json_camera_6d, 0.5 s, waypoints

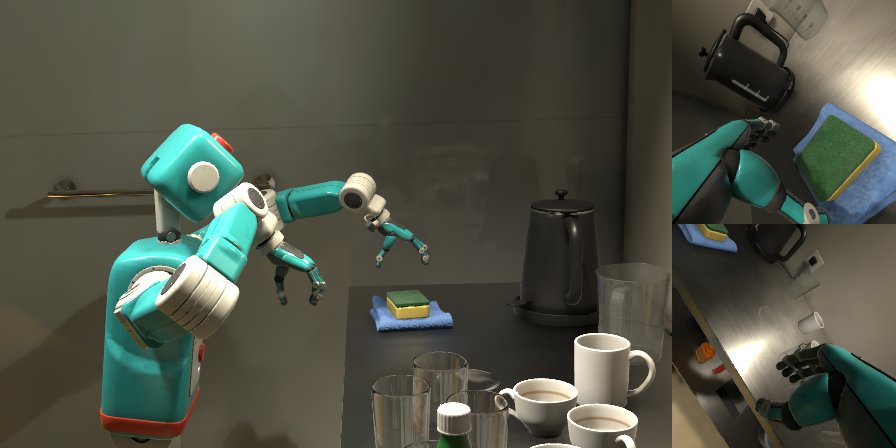R -56 111 1396, 3 98 21, 99 -6 14, 31, tips 10 10 82, 13 51 83, 3 51 83, -8 52 80, -18 53 72. L 126 77 1795, 4 98 20, -99 6 -11, 63, tips 10 14 78, 14 -77 78, 2 -76 79, -8 -76 76, -19 -75 63. Camera 564, -3 -98 -21
{"right": {"position": [-0.056, 0.111, 1.396], "rotation": [-0.150, -0.199, 0.968, 0.988, -0.058, 0.141], "gripper": 0.031, "thumb": [0.010, 0.010, 0.082], "index": [0.013, 0.051, 0.083], "middle": [0.003, 0.051, 0.083], "ring": [-0.008, 0.052, 0.080], "little": [-0.018, 0.053, 0.072]}, "left": {"position": [0.126, 0.077, 1.795], "rotation": [0.115, 0.199, -0.973, -0.993, 0.059, -0.105], "gripper": 0.063, "thumb": [0.010, 0.014, 0.078], "index": [0.014, -0.077, 0.078], "middle": [0.002, -0.076, 0.079], "ring": [-0.008, -0.076, 0.076], "little": [-0.019, -0.075, 0.063]}}

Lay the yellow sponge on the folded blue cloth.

{"right": {"position": [-0.056, 0.112, 1.395], "rotation": [-0.151, -0.201, 0.968, 0.988, -0.059, 0.142], "gripper": 0.031, "thumb": [0.010, 0.010, 0.082], "index": [0.014, 0.052, 0.083], "middle": [0.003, 0.052, 0.082], "ring": [-0.008, 0.052, 0.080], "little": [-0.019, 0.052, 0.073]}, "left": {"position": [0.106, 0.032, 1.793], "rotation": [0.115, 0.199, -0.973, -0.993, 0.058, -0.106], "gripper": 0.063, "thumb": [0.010, 0.014, 0.078], "index": [0.014, -0.076, 0.078], "middle": [0.002, -0.076, 0.079], "ring": [-0.008, -0.077, 0.076], "little": [-0.019, -0.075, 0.063]}}
